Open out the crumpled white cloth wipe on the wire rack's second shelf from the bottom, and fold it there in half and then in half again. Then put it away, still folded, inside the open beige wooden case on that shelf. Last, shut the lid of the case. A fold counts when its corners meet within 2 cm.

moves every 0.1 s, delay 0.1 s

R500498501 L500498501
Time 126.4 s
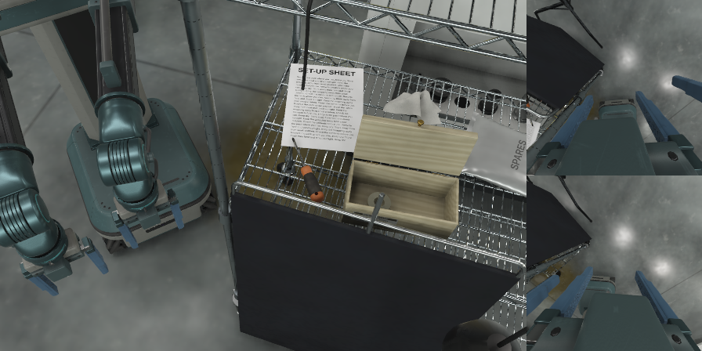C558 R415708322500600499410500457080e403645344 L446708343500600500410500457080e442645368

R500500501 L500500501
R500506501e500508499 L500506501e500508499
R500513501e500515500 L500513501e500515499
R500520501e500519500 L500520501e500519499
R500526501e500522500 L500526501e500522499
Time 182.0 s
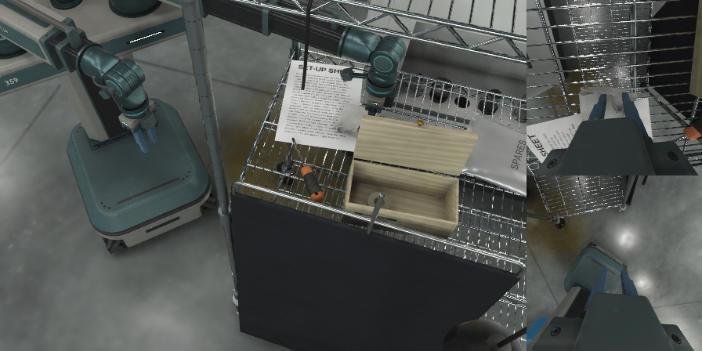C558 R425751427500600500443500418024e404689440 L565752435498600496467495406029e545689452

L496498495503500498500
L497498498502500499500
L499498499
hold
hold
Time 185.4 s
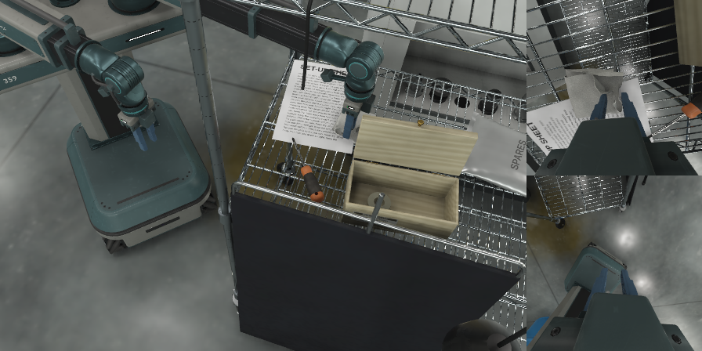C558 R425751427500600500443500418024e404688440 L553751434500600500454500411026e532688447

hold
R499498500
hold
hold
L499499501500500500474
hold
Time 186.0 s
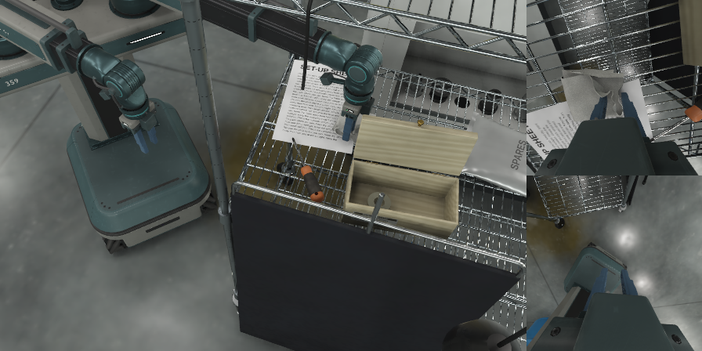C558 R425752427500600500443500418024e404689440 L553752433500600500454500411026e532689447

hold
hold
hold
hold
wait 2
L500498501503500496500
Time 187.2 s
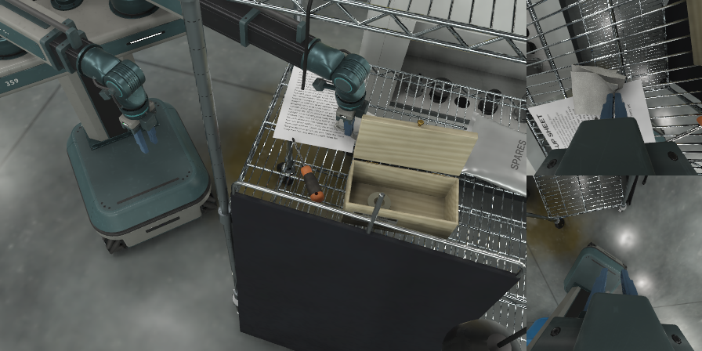C558 R425752427500600500443500418024e404689440 L553751435516598515456521413002e523689441

L508479514516500484500
L510475517516500484500
L511474520514500485500
L511475521512500487500
L509480518509500490500
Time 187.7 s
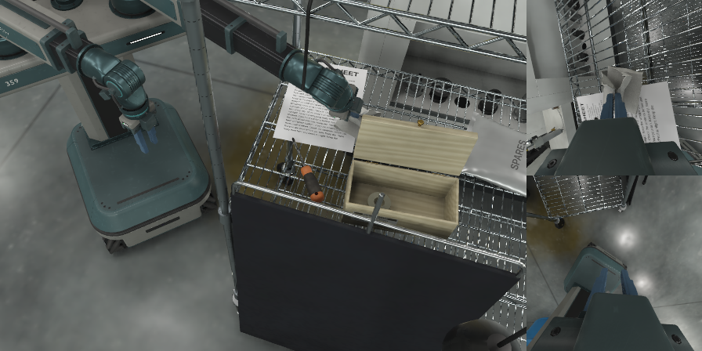C558 R425752427500600500443500418024e404689440 L558740443543580541468556424002e513689434

L506486513506500494500
L503492507503500497500
hold
hold
hold
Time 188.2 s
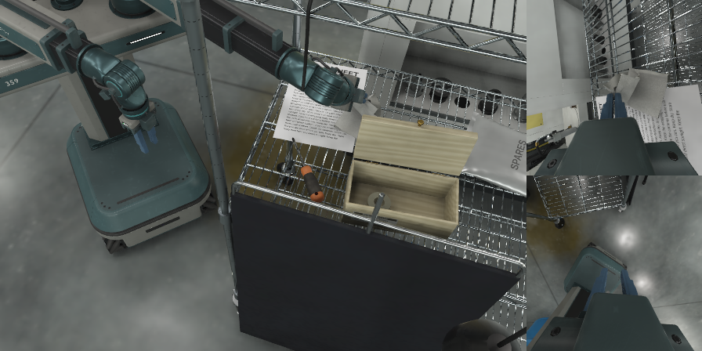C558 R425752427500600500443500418024e404689440 L562734449551571548474566430002e511689435

L499502497500502503500
L499507493499504506500
L495512488496503509500
L490516486492501510500
L489519486489501511500
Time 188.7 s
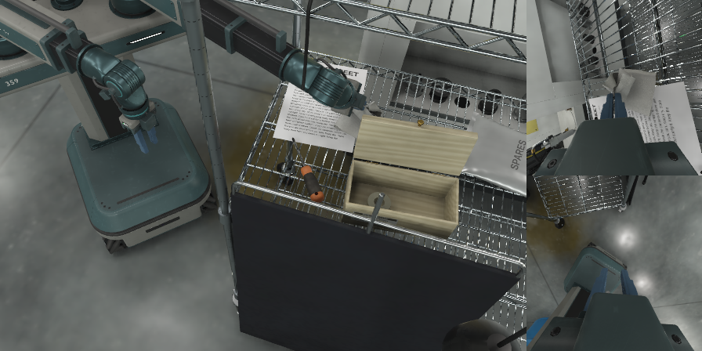C558 R425752427500600500443500418024e404689440 L560739444545578543464560428002e513689434

L490519488488500512500
L493514491490500510500
L495509494493500507500
L497504498496500504500
hold
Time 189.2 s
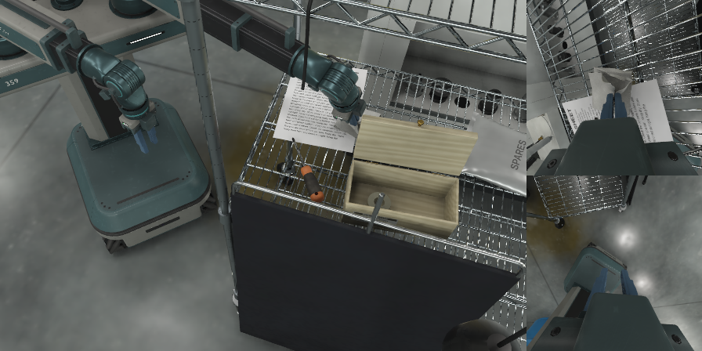C558 R425752427500600500443500418024e404689440 L557747439530591529456540420002e518689437

hold
hold
L498502499497500503500
L497506498494500506500
L497508498491501509500
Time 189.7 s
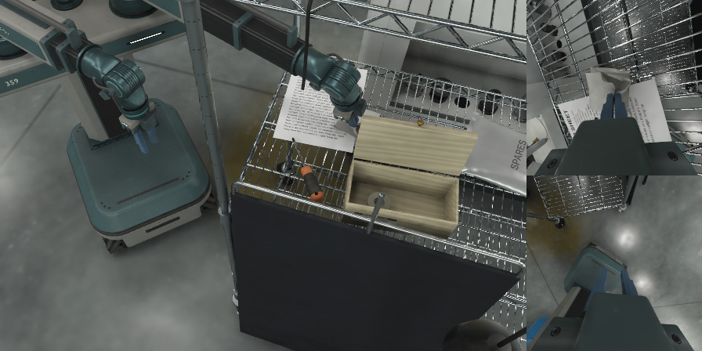C558 R425752427500600500443500418024e404689440 L556748439527593525454535419002e520689438

L497508498489501511500
L498505498490500510500
L498503499493500508500
hold
L499499500499500501500
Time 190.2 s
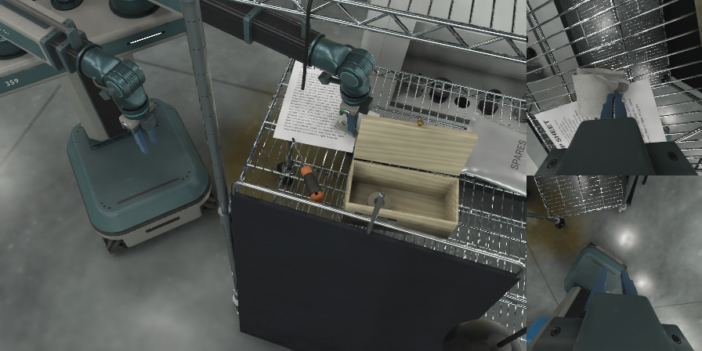C558 R425752427500600500443500418024e404689440 L556752438511599511449515415002e528689445

hold
hold
L499498501500500499522
hold
L499499500500500500500
hold
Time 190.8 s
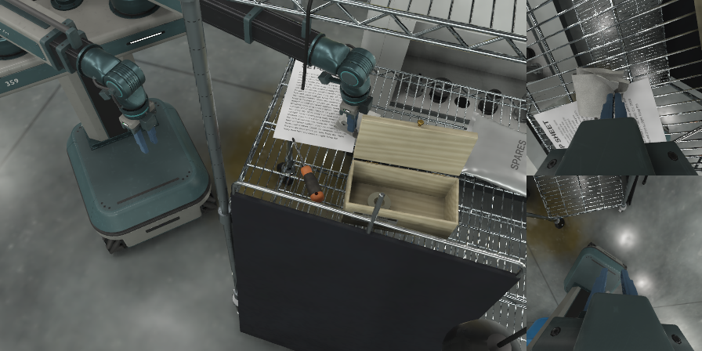C558 R425752427500600500443500418024e404689440 L556752438511599510449515415002e528689446

hold
hold
hold
hold
R499497501 L499496501
R499490501e500491500 L499490501e500491500
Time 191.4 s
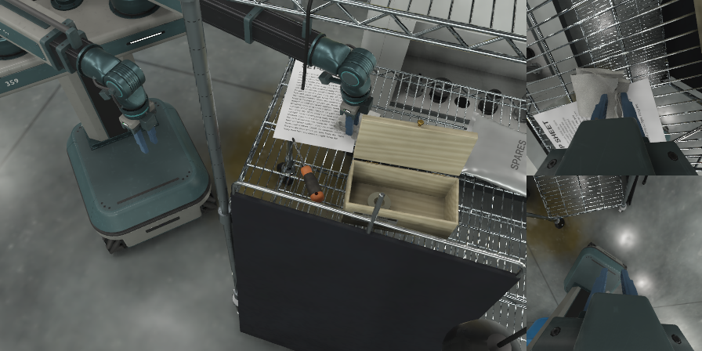C558 R425752427500600500443500418024e404689440 L556752438511599510449514415024e528689446

R499482500e500484500 L499481501e500484500
R499477500e500479500 L499477500e500479500
R499479500e500481500 L499479500e500481500
R499486501e500487501 L499486500e500487500
hold
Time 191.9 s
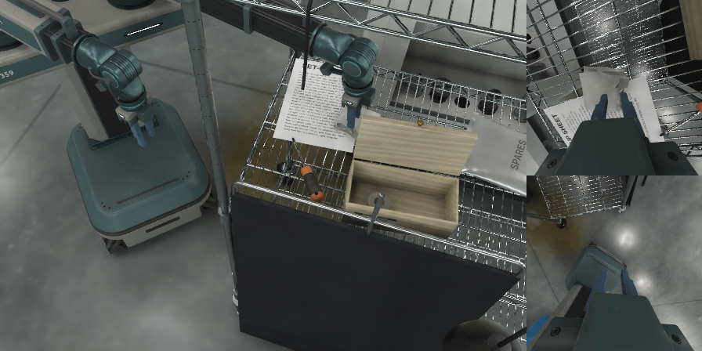C558 R425744427500600500443500418024e404681440 L556743438511599510449514415024e528681446

hold
hold
L499498501
hold
L501498503499500501504
L506499510498500502500
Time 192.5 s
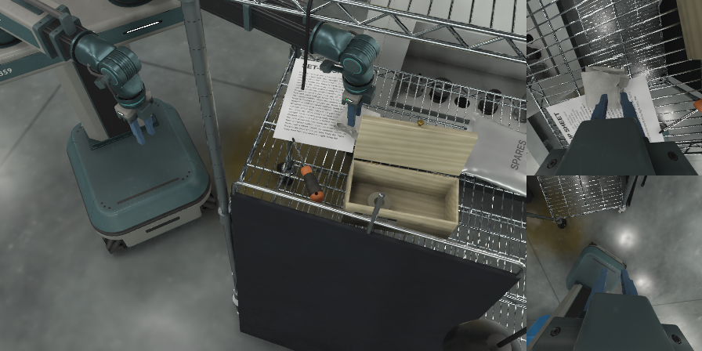C558 R425743427500600500443500418024e404680440 L556742438511599510449514415024e528680446

L511500519496501504500
L516500526495502506500
L518500528494503506500
R499499500 L514499523495502504500
L508498516497501503500
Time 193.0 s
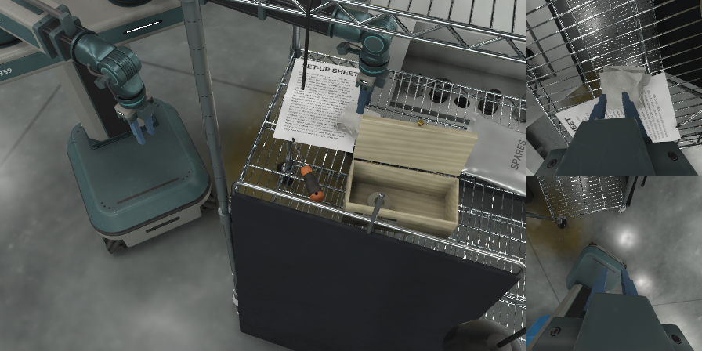C558 R425743427500600500443500418024e404680440 L564743449502600501446502416028e539680458

L503498507
hold
hold
L498498496500508500489
L496498491500517500500
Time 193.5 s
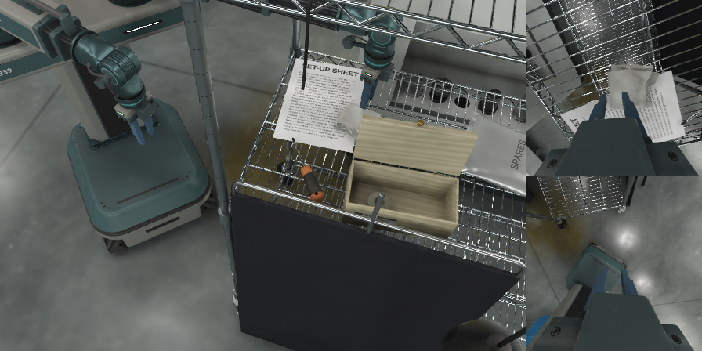C558 R425743427500600500443500418024e404680440 L565743452500600500444500417028e543680463

L495498487500525499500
L494498484500532499500
L494498482500535500500
L494498482500534500500
L494498482500534500500
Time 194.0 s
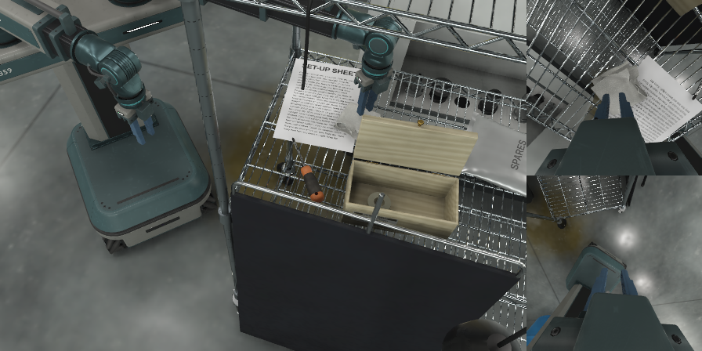C558 R425743427500600500443500418024e404680440 L563743444500600500409500458017e541680457

L493498482500534500500
L494498482500535500500
L494498483500535500500
L494498483500534500500
L494498483500533499500
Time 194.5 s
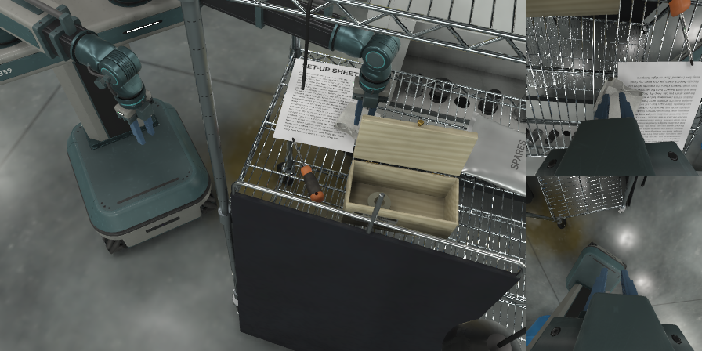C558 R425743427500600500443500418024e404680440 L560743434500600500403500523017e539680448

L495498487500526499500
L496498492500518500500
L498498496500509500500
hold
L499498500
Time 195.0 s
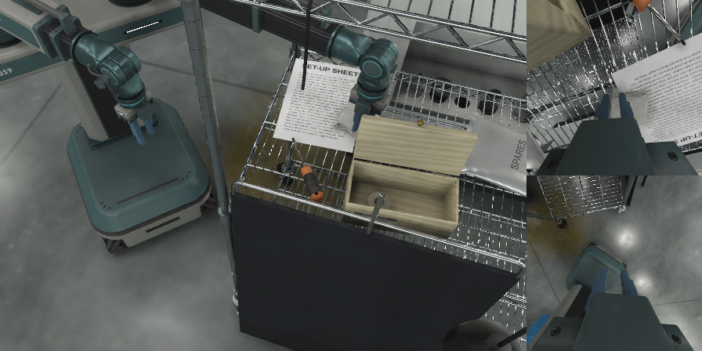C558 R425743427500600500443500418024e404680440 L558743428500600501417500556017e537680442

L498498500500500500500
L499499500
R499504501e500506500 L499504501e501506501
R499512501e500514500 L499512501e500514501
R499519500e500520500 L499519501e500520501
R499520500e500521500 L499519500e500521501
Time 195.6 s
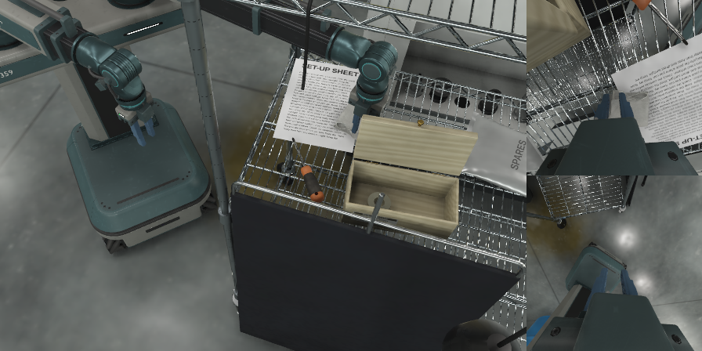C558 R425745427500600500443500418024e404683440 L558746428500600501417500556017e537683442

R499515500e500516500 L499514500e500516501
R499507501e500508500 L499506500e500508501
hold
hold
R499498500
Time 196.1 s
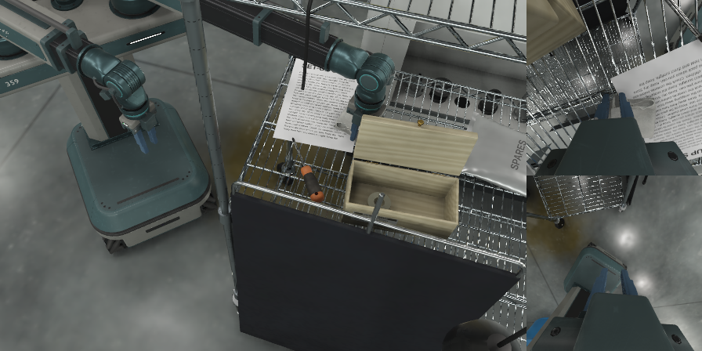C558 R425752427500600500443500418024e404690440 L558753428500600501417500556017e537690442

hold
L499498501500500500491
L499498501500500500491
L499498501499500500491
hold
L499498500500500500495
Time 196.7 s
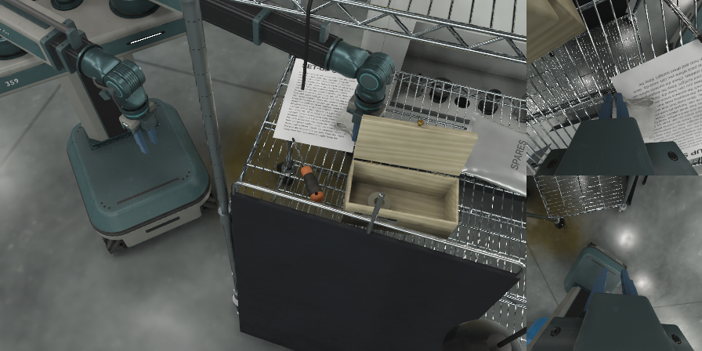C558 R425752427500600500443500418024e404689440 L558752428500600500417500556006e537689442

hold
hold
hold
L499498501497500502500
L499497501494500504500
L500496501491500506500
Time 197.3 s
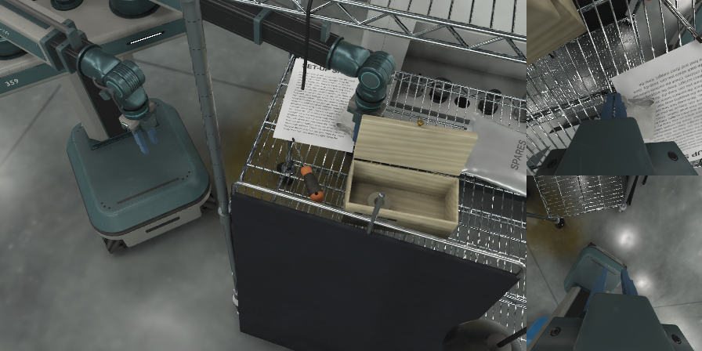C558 R425752427500600500443500418024e404689440 L558752428498600497417500556002e538689443

L500495501489500507500
L500493501487500508500
L501491501487500508500
L503490501488500508500
L504489502489500508500
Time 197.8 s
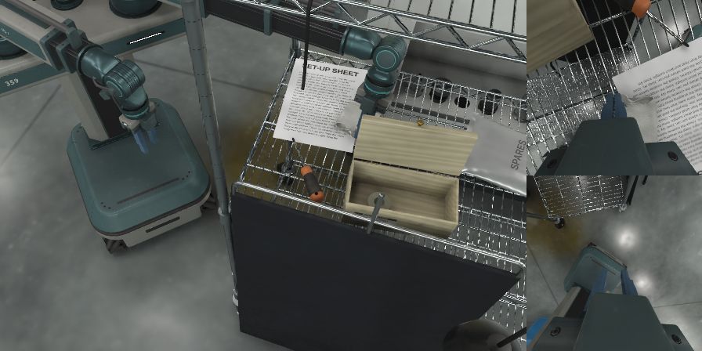C558 R425752427500600500443500418024e404689440 L559750428484596476417500556002e546689454

L508490502491500506500
L510492502494500504500
L509494502496500502500
L506496501497500501500
hold
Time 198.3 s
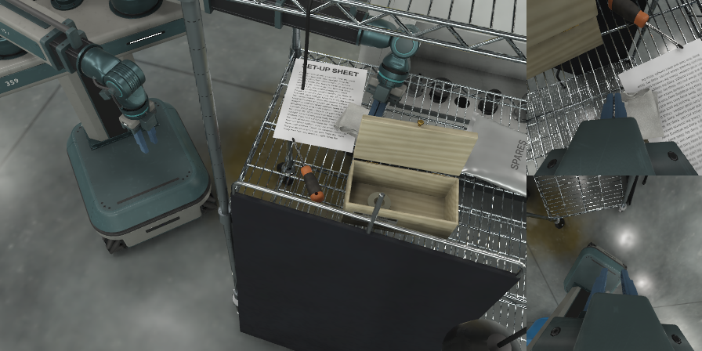C558 R425752427500600500443500418024e404689440 L564746429476590464417500556002e556689462

L500498500
hold
hold
L496501501502500499500
L494503500505500497500
L493506499508500495500
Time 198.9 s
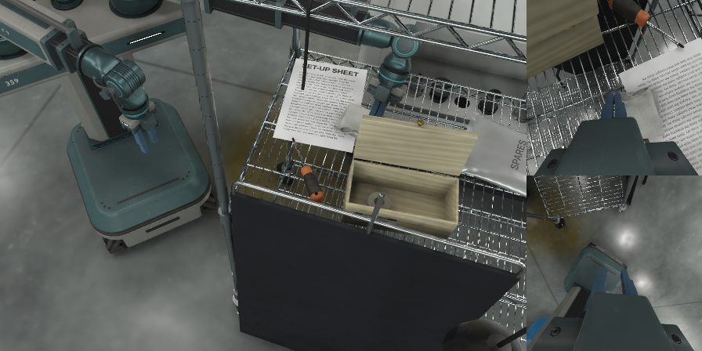C558 R425752427500600500443500418024e404689440 L564747429477591466417500556002e556689462

L493507499510501493500
L494507500511500492500
L496506500511500492500
L498503500509500493500
L499501499506500496500
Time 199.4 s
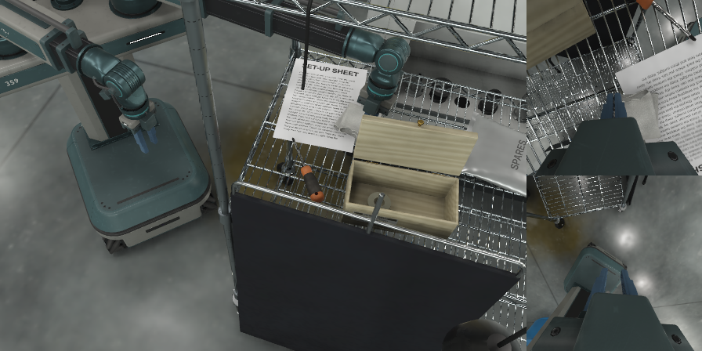C558 R425752427500600500443500418024e404689440 L561751428489598484417500556002e547689452

L499500500503500498500
hold
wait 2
L499498501500500500514
L499498501500500500512
hold
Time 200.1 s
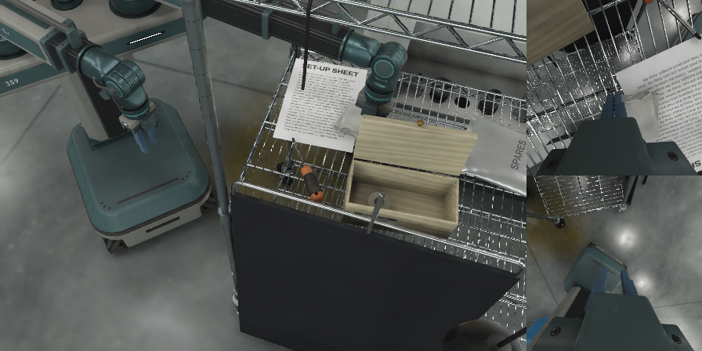C558 R425752427500600500443500418024e404689440 L561752428492599488417500556002e545689449

hold
hold
hold
hold
hold
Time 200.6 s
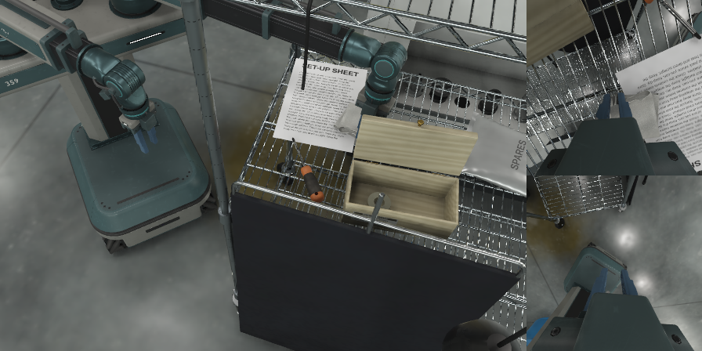C558 R425752427500600500443500418024e404689440 L561752429492599488417500556014e545689449

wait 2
R499497501 L499497500
R499492501e500493501 L499491500e500493500
R499484500e500485500 L499483500e500485500
R499478500e500480500 L499477501e500480500
R499479500e500480500 L499478501e500480500
R499486501e500487501 L499485501e500487500
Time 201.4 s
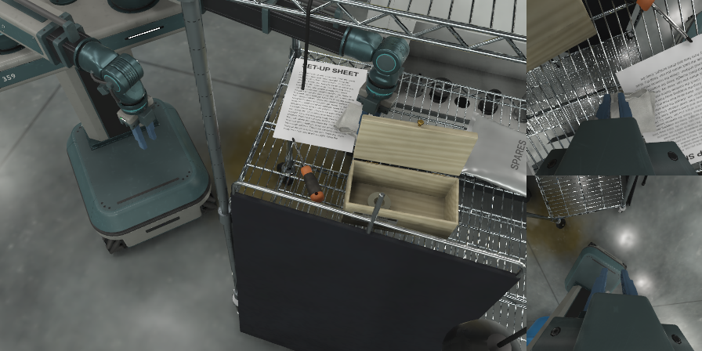C558 R425746427500600500443500418024e404684440 L561746428492599488417500556014e545684449

hold
L499498500
R499499500
hold
hold
L499498505501492500515
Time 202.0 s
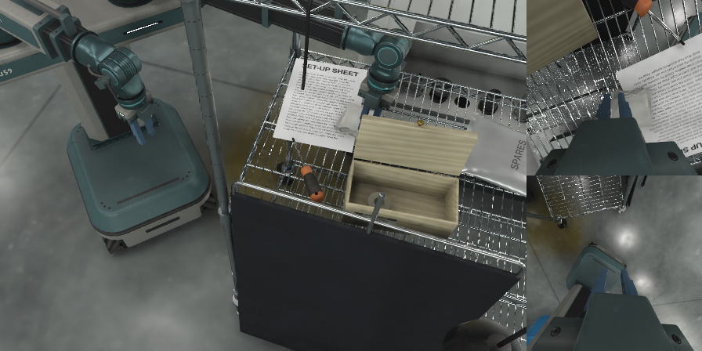C558 R425743427500600500443500418024e404680440 L561743428492599488417500556014e545680449

L500499509503482501500
L501499513504473501500
L501499516504467502500
L501499519504465502500
L502499519505464501500
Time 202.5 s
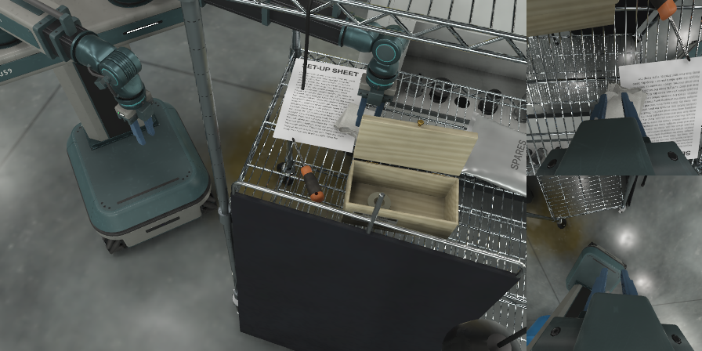C558 R425743427500600500443500418024e404680440 L562743434494599490402496521029e544680452

L502499518505463500500
L501499518504463500500
L501499518504463500500
L502499518504464500500
L502499518503464499500
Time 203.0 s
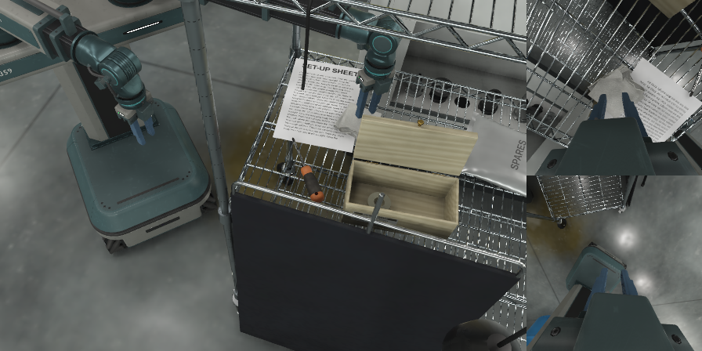C558 R425743427500600500443500418024e404680440 L563743443497600496412496453029e543680458

L501498517503465499500
L500498513503472499500
L500498509502481499500
L500498505500490499500
hold
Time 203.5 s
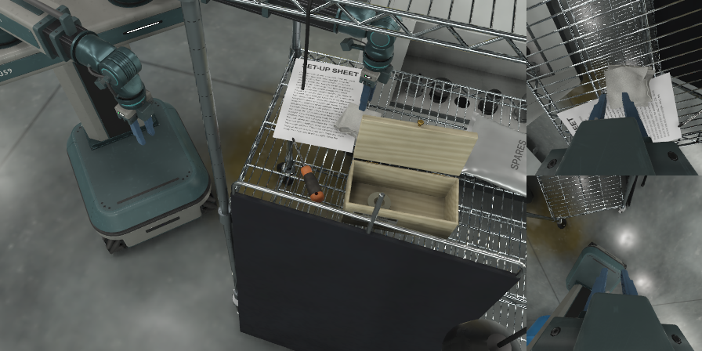C558 R425743427500600500443500418024e404680440 L565743451500600500450500413029e542680462

L499498501500500500500
hold
L499498499
L499498490500502500500
L499498479500505500500
L499498467500507500500
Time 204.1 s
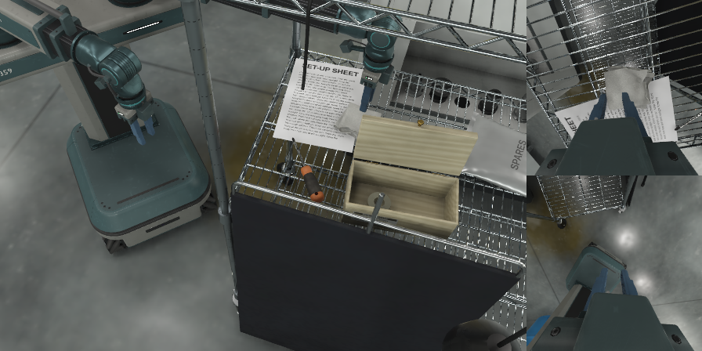C558 R425743427500600500443500418024e404680440 L565743449500600500451500413029e542680461

L499498462500508500500
L500498467500507500500
L500498478500505500500
L499498489
hold
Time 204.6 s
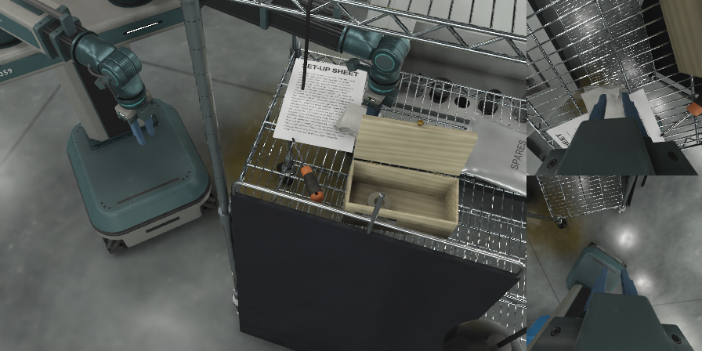C558 R425743427500600500443500418024e404680440 L565743433500600501441500419029e544680446

hold
hold
R499501500 L499501501
R499508501e500509500 L499507500e500509500
R499516501e500517501 L499515500e500517500
R499520500e500521500 L499520500e500521500
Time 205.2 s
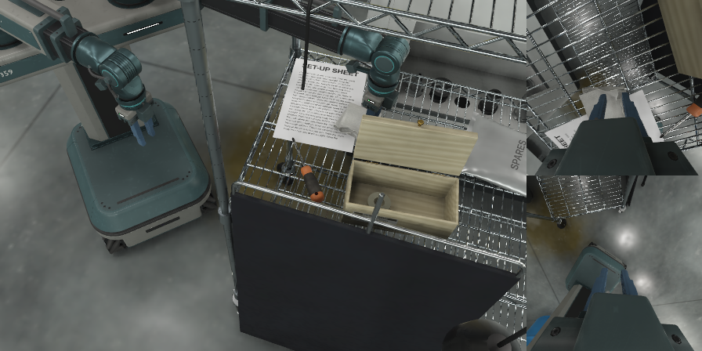C558 R425745427500600500443500418024e404682440 L565745432500600500441500419029e544682446

R499519500e500520500 L499518501e500520500
R499512500e500513500 L499511501e500513500
hold
hold
hold
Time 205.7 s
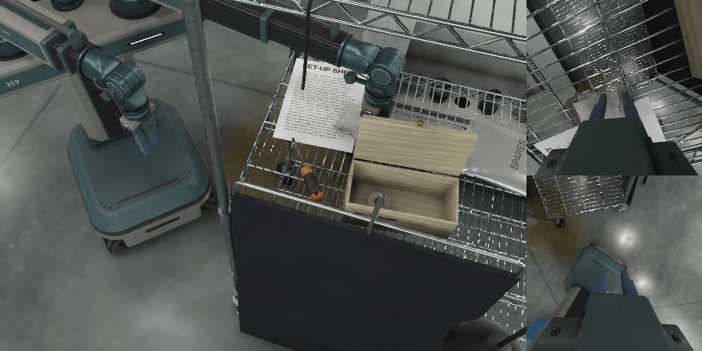C558 R425753427500600500443500418024e404690440 L565753432500600500441500419028e544690446

R499499501
hold
R499498501 L499497500
R499492500e500493500 L499491500e500493500
R499483500e500485500 L499483500e500485500
R499478500e500480500 L499477501e500480500
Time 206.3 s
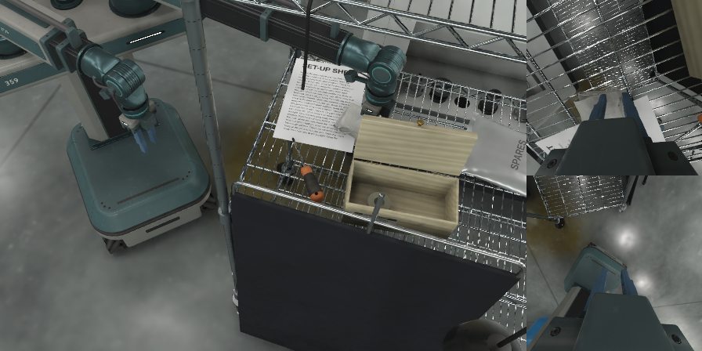C558 R425751427500600500443500418024e404689440 L565751432500600500441500419029e544689446

R499479501e500480501 L499478501e500480500
R499484501e500485501 L499483501e500485500
hold
hold
L499499500500502500517
